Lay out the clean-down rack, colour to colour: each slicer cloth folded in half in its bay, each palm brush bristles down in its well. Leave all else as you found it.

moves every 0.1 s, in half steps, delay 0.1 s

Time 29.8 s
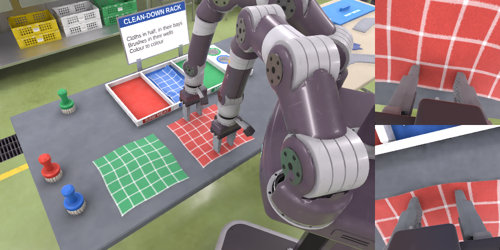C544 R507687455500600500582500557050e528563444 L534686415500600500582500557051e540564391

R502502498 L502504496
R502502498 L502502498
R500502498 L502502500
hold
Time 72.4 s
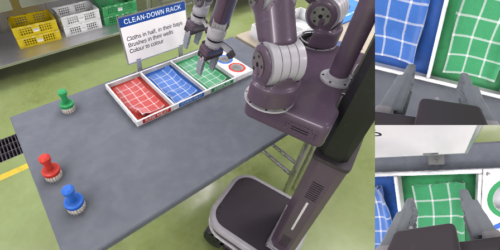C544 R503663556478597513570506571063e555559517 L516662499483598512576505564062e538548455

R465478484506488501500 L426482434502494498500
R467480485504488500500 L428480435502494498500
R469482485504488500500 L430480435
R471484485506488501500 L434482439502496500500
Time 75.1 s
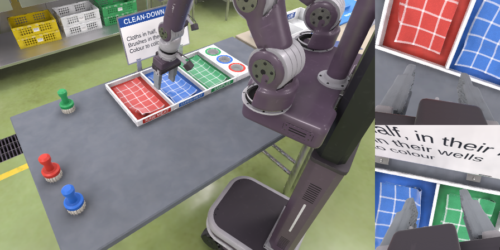C544 R480655545474595516554500584063e543559506 L476654463485598514570500572062e510538431

B517543513
L500498496 B519549515
B521555517
B523559519
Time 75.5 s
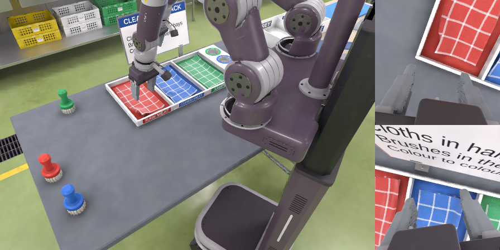C544 R456655528474595515550500587063e521559491 L456654445484598514566500575062e491537415

B524562520
B524565520
B524565520
B524564520
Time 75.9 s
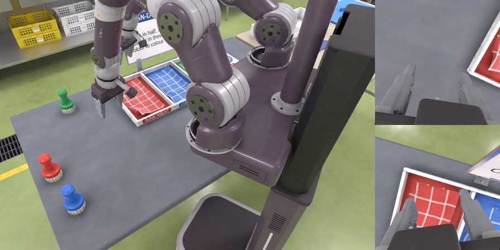C544 R426655502473595513544500590063e493559471 L430654420484598513562500579062e468537392

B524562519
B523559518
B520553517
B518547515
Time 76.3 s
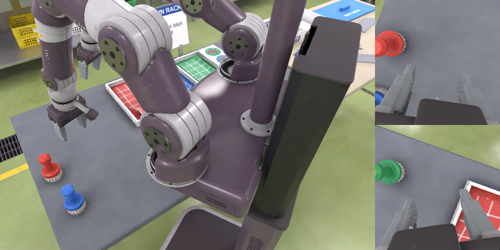C544 R399655477472595512540500592063e468559450 L408655396483598512557500582062e447537370

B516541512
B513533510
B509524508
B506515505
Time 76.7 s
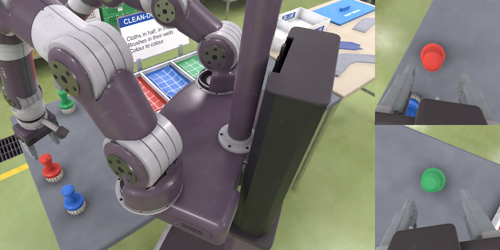C544 R384655462472595511537500593063e454558437 L396655381483598512555500584062e436537357

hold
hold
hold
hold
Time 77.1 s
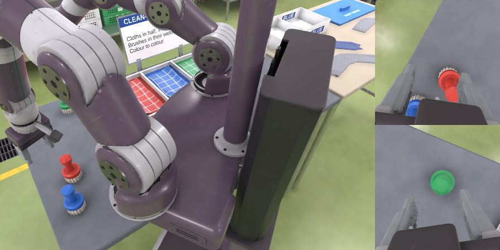C544 R384654462472595511536500593063e453558436 L395654380483598511554500584062e435537355

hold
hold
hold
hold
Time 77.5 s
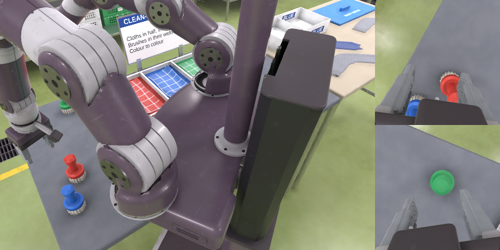C544 R383655461472595511536500593063e453559436 L395655380483598511554500584062e434537355

hold
R500504502 L508500501
R498512504 L516500500500502500500
R499518508 L522502500500504500500
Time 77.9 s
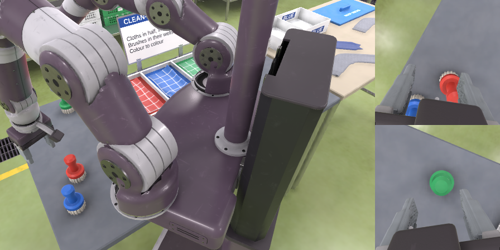C544 R383656462472595511536500593063e452560436 L397655380483598511555500584062e435537355

R499520510 L528504503500504500500
R497522512 L532506501500504500500
R495524510 L530504499500506500500
R493528505 L534504499500506500500
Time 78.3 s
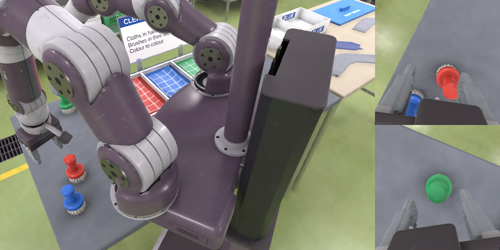C544 R382661464472595511536500593063e451565438 L402656381483598512558500582062e437537356

R492530501 L536506502500506500500
R492532501 L538506502500506500500
R492534503 L536504502500506500500
R492534503 L532504503500504500500
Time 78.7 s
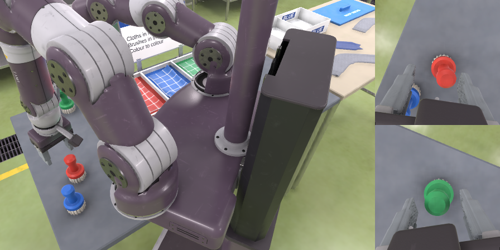C544 R380669465472595511536500593063e449573439 L410657381483598513561500579062e440536358

R494532501 L526504505500504500500
R494524501 L520502504
R496514502 L514500503
R500506502
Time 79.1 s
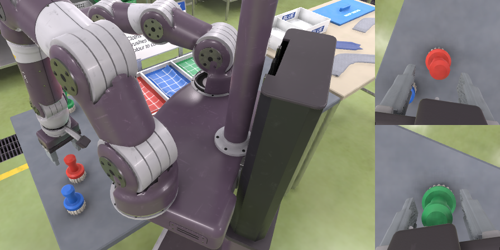C544 R378674466472595511536500593063e448580439 L414658382484598513563500578062e441536359

hold
R502498498
hold
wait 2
L502506500
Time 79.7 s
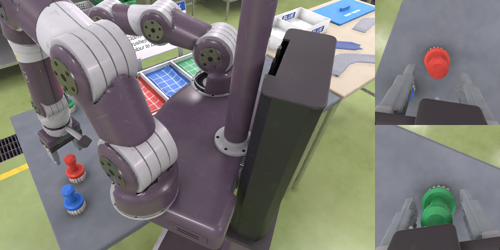C544 R378675466472595511536500593063e448580439 L414658382484598513563500578062e442536359

L502516500
L502524502
L502526502
L502526502
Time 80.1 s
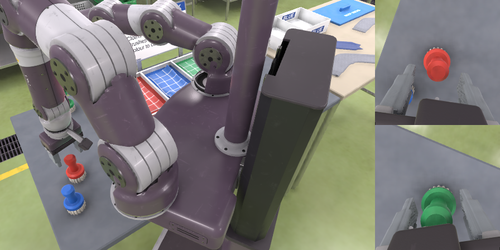C544 R378675466472595511536500593063e448580439 L414662382484598513563500578062e440540361

L500526504
L500528504
L498530504
L498530502
